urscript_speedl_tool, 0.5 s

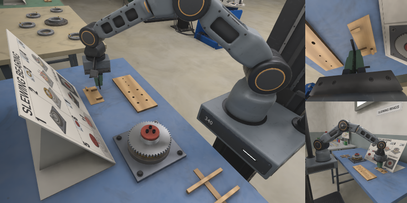R -185 427 629, -1 100 -1, -94 -1 -34, 5. Base. Camera 482, 5 63 77, 100 -8 0

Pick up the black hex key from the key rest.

speedl(in_tool([-0.115, -0.106, -0.014, 0.01, -0.01, 0.72]), a=5)
rq_move(255)
set_base([0.000, 0.000, 0.000])
